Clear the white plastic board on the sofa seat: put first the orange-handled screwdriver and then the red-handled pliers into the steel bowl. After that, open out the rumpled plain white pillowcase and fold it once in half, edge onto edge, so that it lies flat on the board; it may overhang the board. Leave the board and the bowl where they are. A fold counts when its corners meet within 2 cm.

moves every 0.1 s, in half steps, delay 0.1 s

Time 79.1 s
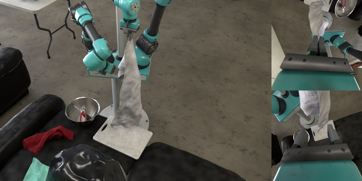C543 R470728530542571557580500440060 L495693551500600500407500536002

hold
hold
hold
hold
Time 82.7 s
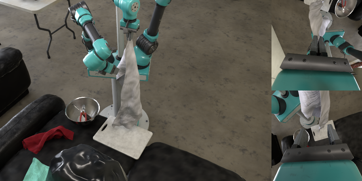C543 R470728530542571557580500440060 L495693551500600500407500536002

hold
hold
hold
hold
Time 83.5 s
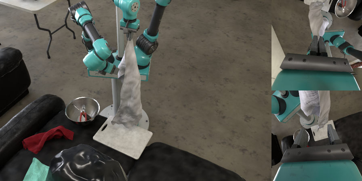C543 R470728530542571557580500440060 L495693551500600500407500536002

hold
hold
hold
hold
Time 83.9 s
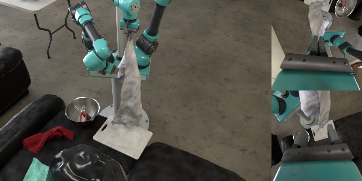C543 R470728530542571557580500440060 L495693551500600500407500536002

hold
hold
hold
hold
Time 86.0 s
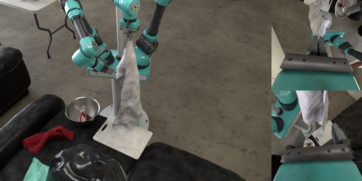C543 R462735544572561532541499409086 L495693551500600500407500536002

R504534574503572483500
R521532572502566484500
R534534566500560486500
R545536549499548488500
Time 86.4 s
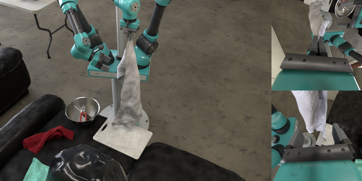C543 R464743559586551491490499401086 L495693551500600500407500536002

R552538531500536493500
R558536507501520497500
R555532490
R549526484
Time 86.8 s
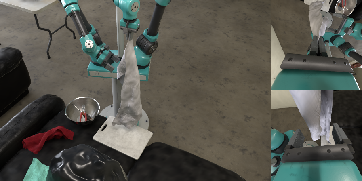C543 R475751564583548471467500406086 L495693551500600500407500536002

R536520488499498498486
R520510494
R508502497
R502500499
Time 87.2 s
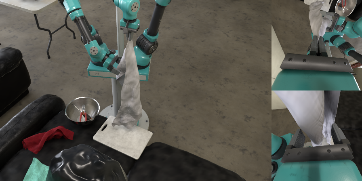C543 R481754562584547472468500405072 L495693551500600500407500537002

R500500500500500500485
R500500500
hold
hold
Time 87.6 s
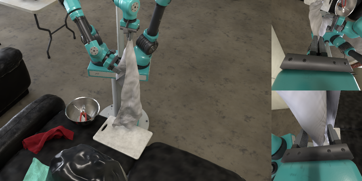C543 R481754562584547472468500405057 L495693551500600500407500536002

R500500500500500500486
hold
R502500499
hold
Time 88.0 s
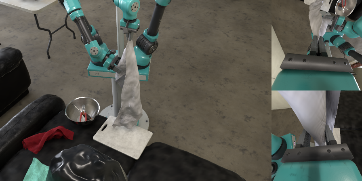C543 R481754562584547472468500405043 L495693551500600500407500536002

hold
hold
hold
hold
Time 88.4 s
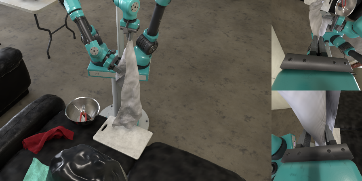C543 R482754562584547472468500405043 L495693551500600500407500536002

hold
hold
hold
hold
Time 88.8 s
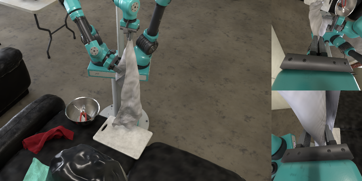C543 R482754562584547472468500405043 L495693551500600500407500536002

hold
hold
hold
hold
hold
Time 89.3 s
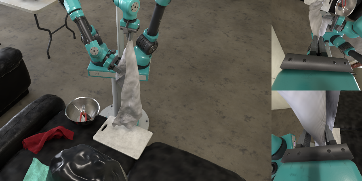C543 R482754562584547472468500405043 L495693551500600500407500536002

hold
hold
hold
hold
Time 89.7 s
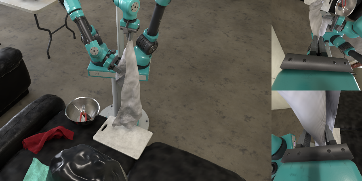C543 R482754562584547472468500405043 L495693551500600500407500536002

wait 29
R500500500500500500490
R500502500500500500490
R500502500500500500490
hold
R500500500500500500490
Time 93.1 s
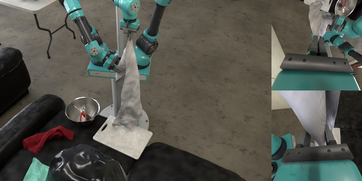C543 R482754562584547472468500405035 L495693551500600500407500536002

hold
R500500500500500500497
hold
R500500500500500500490
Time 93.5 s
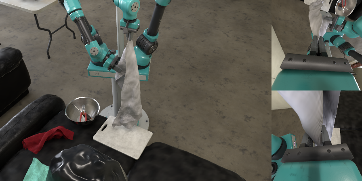C543 R482754562584547472468500405027 L495693551500600500407500536002

R503500501500500500490
R503500501500500500496
hold
hold
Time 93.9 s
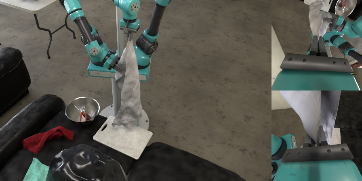C543 R482754562584547472468500405014 L495693551500600500407500536002

hold
R500500500500500500493
R500500500500500500493
hold
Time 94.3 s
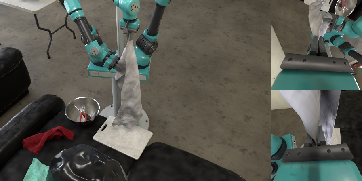C543 R482754562584547472468500405005 L495693551500600500407500536002

R500500500500500500495
hold
hold
hold
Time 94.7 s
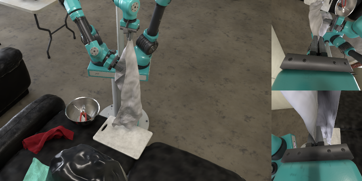C543 R482754562584547472468500405003 L495693551500600500407500536002

hold
hold
hold
R502502499
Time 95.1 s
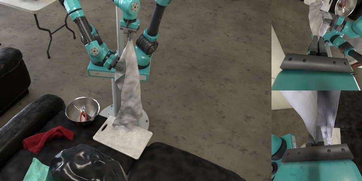C543 R482754562584547472468500405003 L495693551500600500407500536002

hold
hold
hold
hold
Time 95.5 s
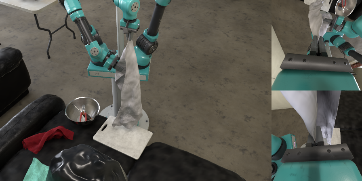C543 R482755562584547472468500405003 L495693551500600500407500536002

hold
hold
hold
hold
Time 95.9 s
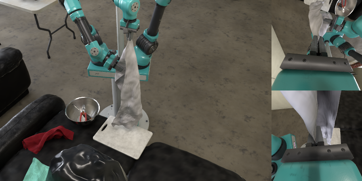C543 R482755562584547472468500405003 L495693551500600500407500536002

hold
hold
hold
hold
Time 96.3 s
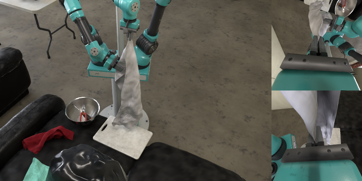C543 R482755562584547472468500405003 L495693551500600500407500536002

R487492494501496504500 L500500500500492500500
R471484488501490509500 L500500500500484500500
R456476481502484513500 L500498500500474500500
R444472477504480517500 L500498500500466500500
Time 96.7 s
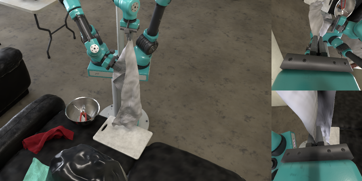C543 R477752560583552478475499403003 L495693551500600500403500525002

R437466470502478521500 L500500500500458500500
R432462463498476523500 L500500500500454500500
R437460453491476523500 L500500500500450500500
R444458441483476521500 L500500500500448500500
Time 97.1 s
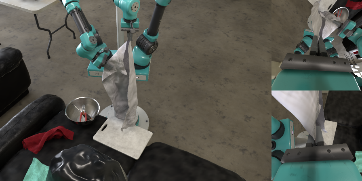C543 R463744552576564491492495400003 L495693551500600500400500491002

R459458431476478518500 L500500500500448500500
R469460420468480517500 L500500500500448500500
R482462416461482514500 L500500500500450500500
R493466413459484510500 L500500500502452499500
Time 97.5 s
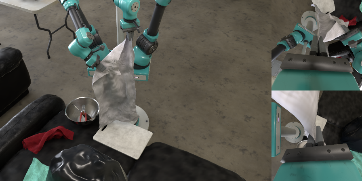C543 R456735536569571487510473404003 L495693551500600499411500455002

R512480420459490496500 L500500500502454499500
R531500434460498479500 L499500498500456500500
R544518461471504467500 L500500500500466500500
R551530483483508461500 L500500500500476500500
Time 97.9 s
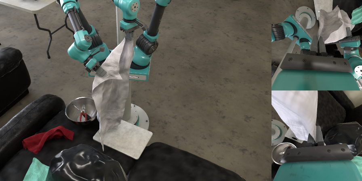C543 R461734522577557471508447415003 L494693551500600500429500429002

R554536502493508457500 L500500500500484500500
R559544521506506458500 L500500500500490500500
R562548536517506460500 L500500500500494500500
R559548545523504463500
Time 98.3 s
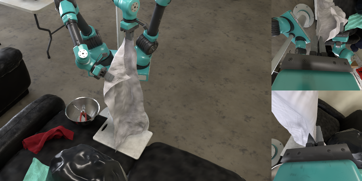C543 R474743525589533468487451414003 L495693551500600500436500423002

R550542546523502470500
R537532538521500477500
R524520525513500484500
R512510511
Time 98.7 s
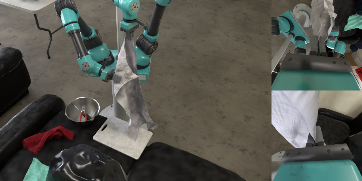C543 R482750533593521471479466408003 L494693551500600500436500423002

hold
hold
R498500501502500499500
hold
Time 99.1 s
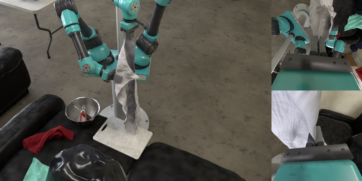C543 R482750533593521471479467408003 L495693551500600500436500423002

hold
hold
hold
hold
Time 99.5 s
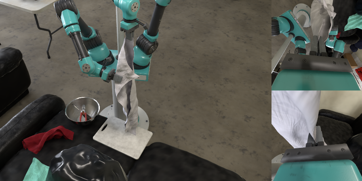C543 R482750533594521471479467408003 L495693551500600500436500423002

hold
hold
hold
hold
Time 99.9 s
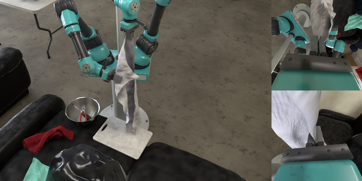C543 R482750533594521471479467408003 L495693551500600500436500423002

hold
hold
hold
hold
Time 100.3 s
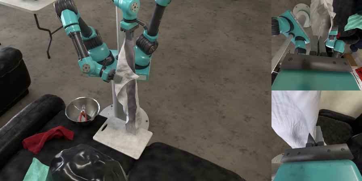C543 R482750533594521471479467408003 L495693551500600500436500423002

hold
hold
hold
hold
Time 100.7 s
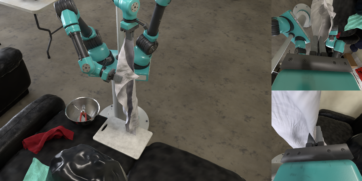C543 R482750533594521471479467408003 L495693551500600500436500423002

hold
hold
hold
hold
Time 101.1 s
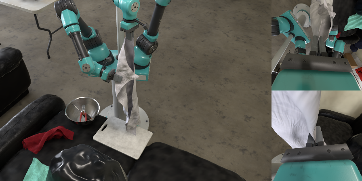C543 R482750533594521471479467408003 L495693551500600500436500423002

hold
hold
hold
hold
